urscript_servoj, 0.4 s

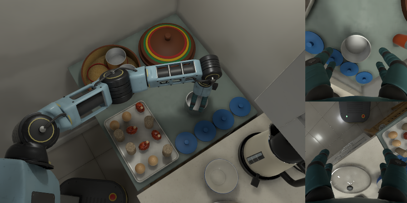R joints 72 11 -66 111 80 -115 4, 348 17 1099, 0 0 -100, 0 100 0, 112, tips 19 -66 131, 19 66 131, -19 66 131, -19 -66 131. L joints 52 49 -31 52 -126 95 69, 534 516 961, 0 0 -100, 18 98 0, 98, tips 19 57 131, 19 -58 131, -19 -57 131, -19 57 131. Torso joints 781. Base. Camera 382 92 1898, -3 38 -93, 100 8 0
servoj([1.2585, 0.1957, -1.1470, 1.9352, 1.3903, -2.0072, 0.0621]) # right
rq_move(0) # right
set_thumb([0.019, -0.066, 0.131]) # right
set_index([0.019, 0.066, 0.131]) # right
set_middle([-0.019, 0.066, 0.131]) # right
set_ring([-0.019, -0.066, 0.131]) # right
servoj([0.9135, 0.8482, -0.5427, 0.9042, -2.2059, 1.6633, 1.1959]) # left
rq_move(30) # left
set_thumb([0.019, 0.057, 0.131]) # left
set_index([0.019, -0.058, 0.131]) # left
set_middle([-0.019, -0.057, 0.131]) # left
set_ring([-0.019, 0.057, 0.131]) # left
set_torso([0.781])
set_base([0.000, 0.000, 0.0000])

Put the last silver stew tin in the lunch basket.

servoj([1.2585, 0.1955, -1.1470, 1.9341, 1.3903, -2.0070, 0.0615]) # right
servoj([0.8963, 0.8225, -0.5549, 0.8510, -2.2132, 1.6025, 1.1771]) # left
rq_move(10) # left
set_thumb([0.019, 0.062, 0.131]) # left
set_index([0.019, -0.062, 0.131]) # left
set_middle([-0.019, -0.062, 0.131]) # left
set_ring([-0.019, 0.062, 0.131]) # left
set_base([0.000, 0.000, -0.0001])
